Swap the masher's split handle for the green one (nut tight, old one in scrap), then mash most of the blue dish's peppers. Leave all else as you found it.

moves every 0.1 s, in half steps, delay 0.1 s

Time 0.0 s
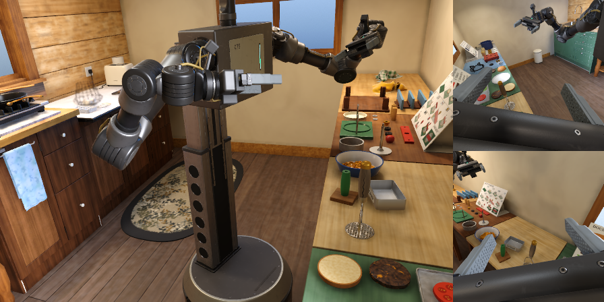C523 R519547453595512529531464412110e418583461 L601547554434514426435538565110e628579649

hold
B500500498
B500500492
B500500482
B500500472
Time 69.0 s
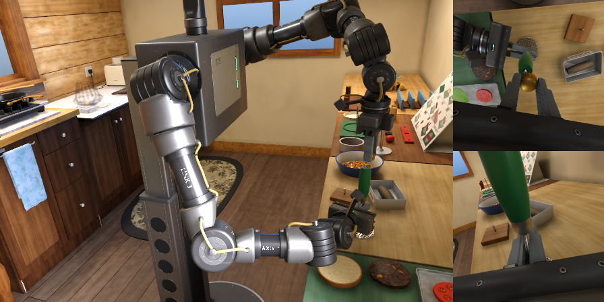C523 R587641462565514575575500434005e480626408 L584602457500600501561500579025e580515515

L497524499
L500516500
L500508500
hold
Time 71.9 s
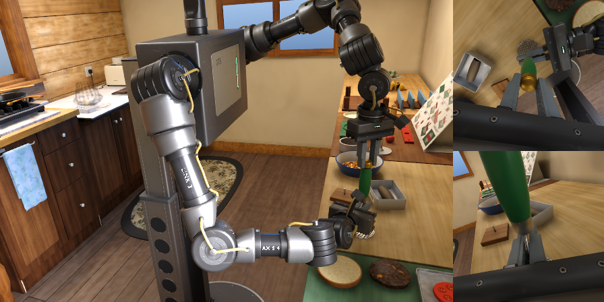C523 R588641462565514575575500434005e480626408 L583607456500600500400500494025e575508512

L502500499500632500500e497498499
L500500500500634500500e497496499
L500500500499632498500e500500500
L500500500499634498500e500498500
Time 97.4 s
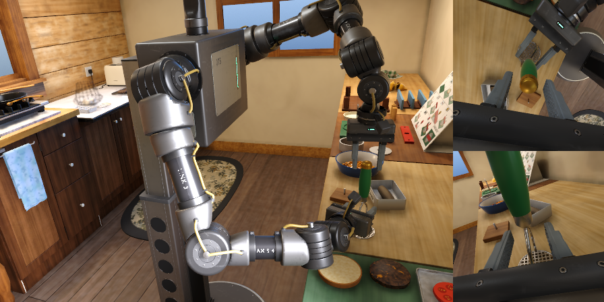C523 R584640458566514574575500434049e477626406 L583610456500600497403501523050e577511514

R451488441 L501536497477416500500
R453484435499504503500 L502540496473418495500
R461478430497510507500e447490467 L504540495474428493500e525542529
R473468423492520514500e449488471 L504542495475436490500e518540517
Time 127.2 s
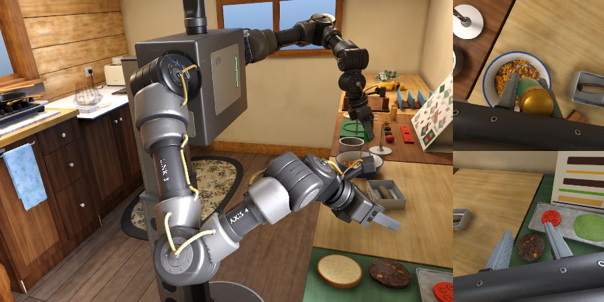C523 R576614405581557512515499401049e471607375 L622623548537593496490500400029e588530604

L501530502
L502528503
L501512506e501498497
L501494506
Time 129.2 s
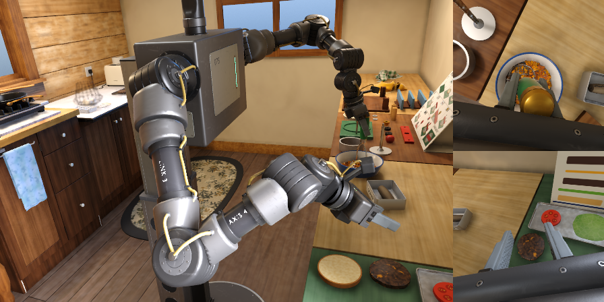C523 R576614405581557512515499401049e471607375 L622623555538593497490500400029e584531611

L501466502
L500454500
L497462499
hold
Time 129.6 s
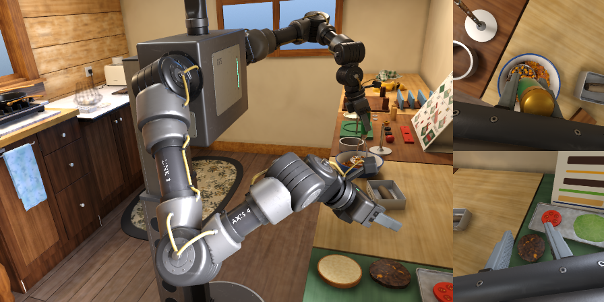C523 R576614405581557512515499401049e471607375 L622618556536593496490500400029e583528612

hold
hold
hold
hold
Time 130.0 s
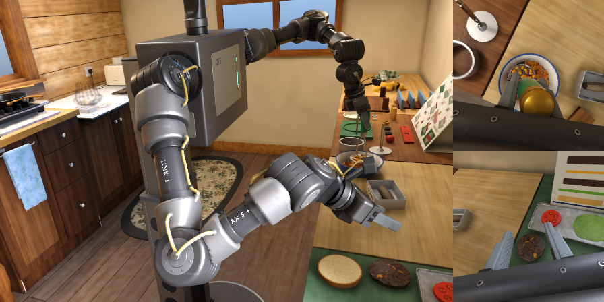C523 R576614405581557512515499401049e471607375 L622617556536593496490500400029e583527612

hold
hold
hold
hold
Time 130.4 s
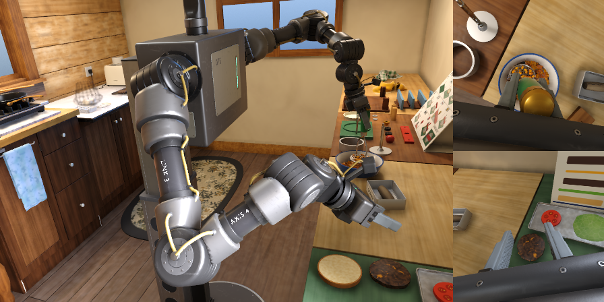C523 R576614405581557512515499401049e471607375 L622617556536593496490500400029e583527612

hold
hold
hold
hold
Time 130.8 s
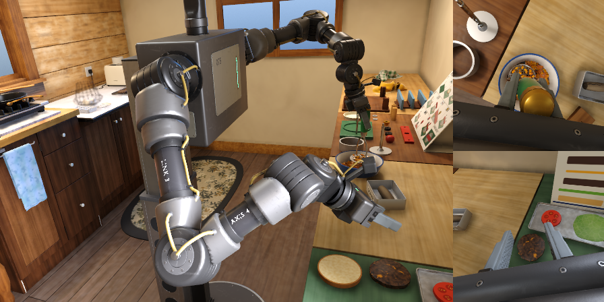C523 R576614405581557512515499401049e471607375 L622617556536593496490500400029e583527612

hold
hold
hold
hold
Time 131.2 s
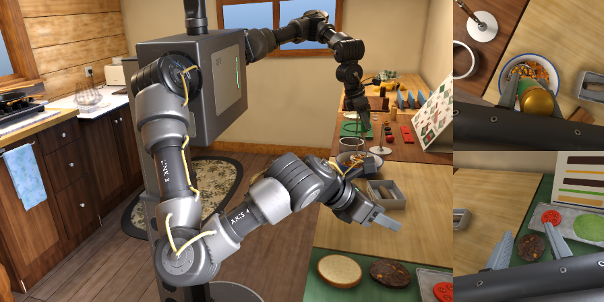C523 R576614405581557512515499401049e471607375 L622617556536593496490500400029e583527612

hold
hold
hold
L493498500
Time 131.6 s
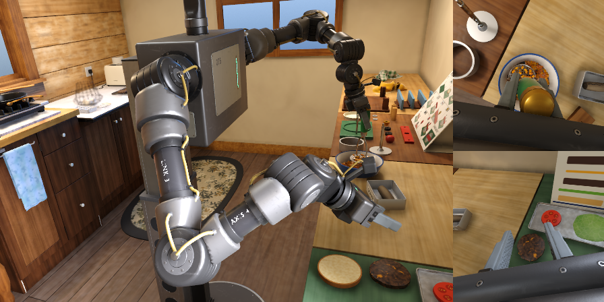C523 R576614405581557512515499401049e471607375 L622617556536593496490500400029e583527612

L485498498
L470498497496500498500
L459500495
L457506496496500498500
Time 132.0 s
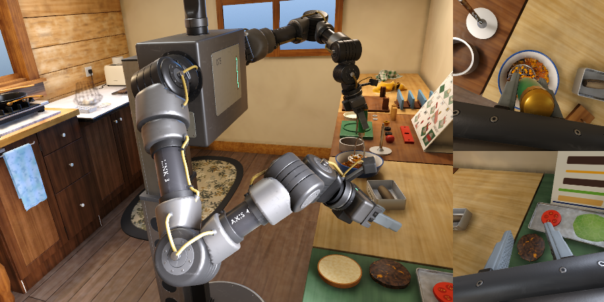C523 R576614405581557512515499401049e471607375 L618617555537593495491499400029e583527613

L464514494496500498500
L477526498
L487534499
L494538501
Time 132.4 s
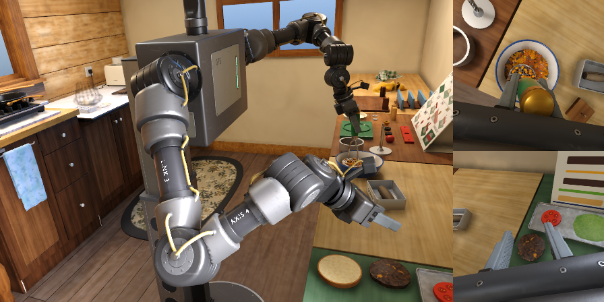C523 R576614405581557512515499401049e471607375 L612620555538592493491497400029e582529614

L497538499
L497530499
L498532501
L500534504
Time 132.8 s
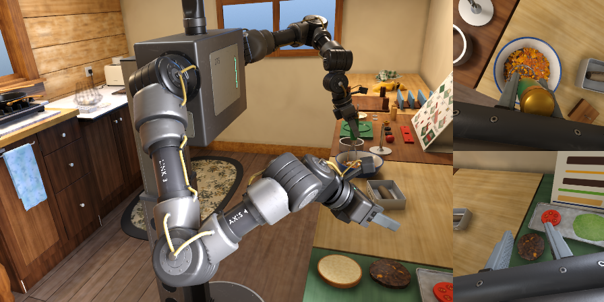C523 R575614405582557512515499401049e471607375 L612623554540591494490498400029e583532613

hold
hold
hold
hold
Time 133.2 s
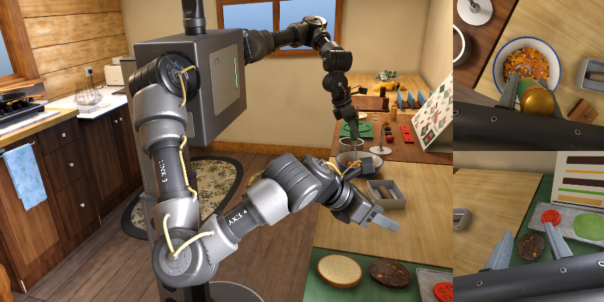C523 R575614405582557512515499401049e471607375 L612624554540591493490496401029e583533614

hold
hold
hold
hold
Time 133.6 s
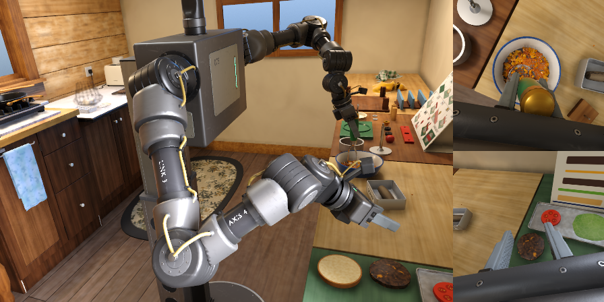C523 R575614405582557512515499401049e471607375 L612624554540591493491497401029e583533614

hold
hold
hold
hold
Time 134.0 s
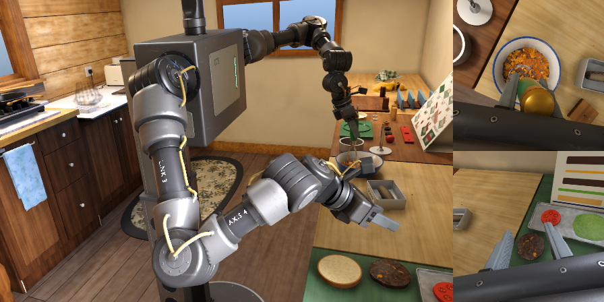C523 R575614405582557512515499401049e471607375 L612624554540591493490497401029e583533614

hold
hold
hold
hold
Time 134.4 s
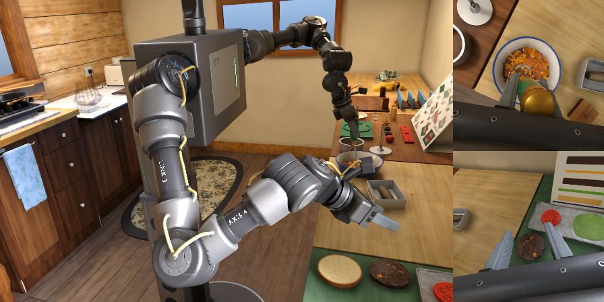C523 R575614405582557512515499401049e471607375 L612624554540591493490497401029e583533614

hold
hold
hold
hold
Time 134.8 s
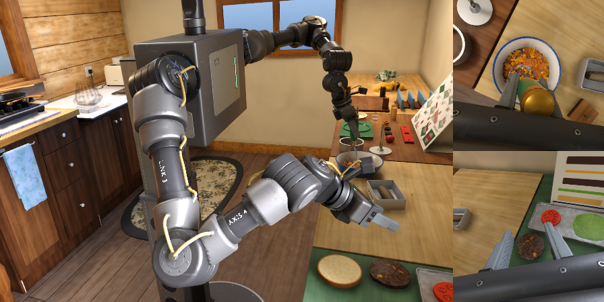C523 R575614405582557512515499401049e471607375 L612624554540591493490497401029e583533614

hold
hold
hold
hold
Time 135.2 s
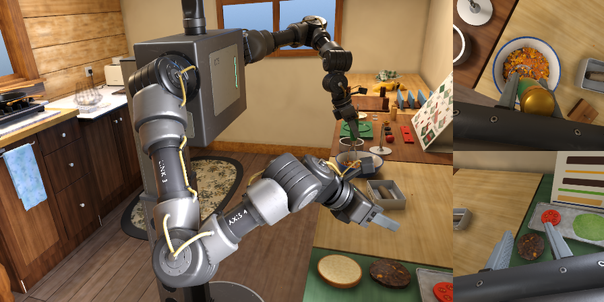C523 R575614405582557512515499401049e471607375 L612624554540591493490497401029e583533614

hold
hold
hold
hold
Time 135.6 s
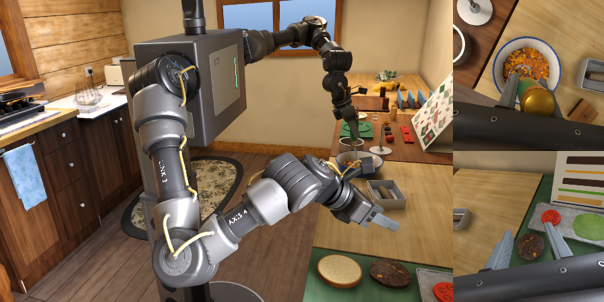C523 R575614405582557512515499401049e471607375 L612624554540591493490497401029e583533614

hold
hold
hold
hold
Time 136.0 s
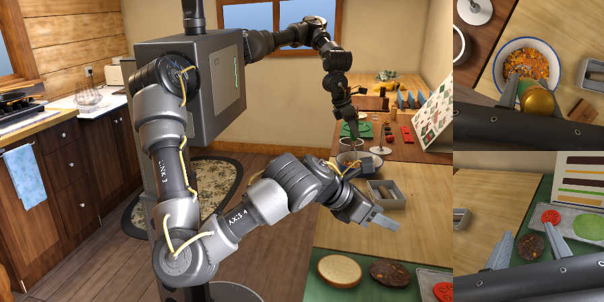C523 R575614405582557512515499401049e471607375 L612624554540591493490497401029e583533614

hold
hold
hold
hold
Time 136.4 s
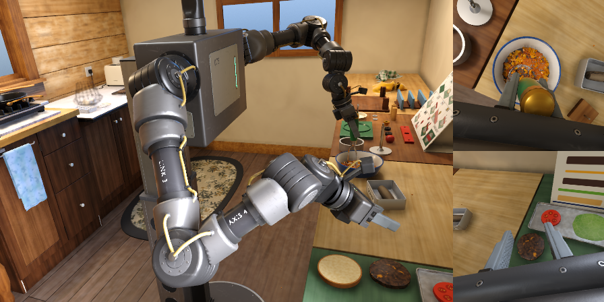C523 R575614405582557512515499401049e471607375 L612624554540591493490497401029e583533614

hold
hold
hold
hold
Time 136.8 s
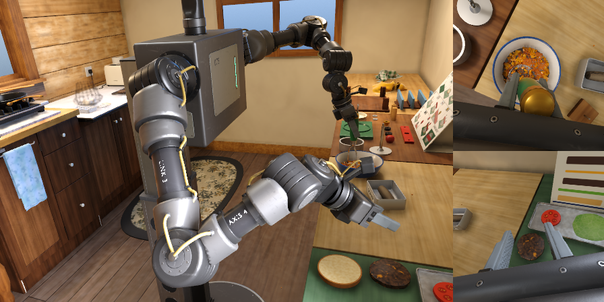C523 R575614405582557512515499401049e471607375 L612624554540591493490497401029e583533614

hold
hold
hold
hold
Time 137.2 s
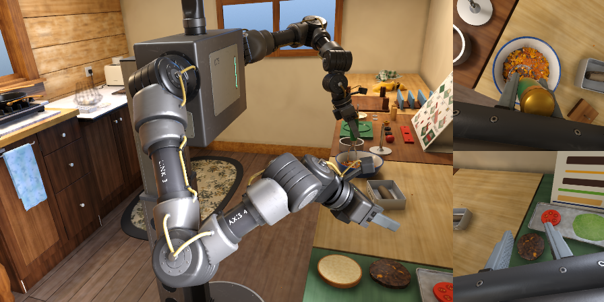C523 R575614405582557512515499401049e471607375 L612624554540591493490497401029e583533614

hold
hold
hold
hold
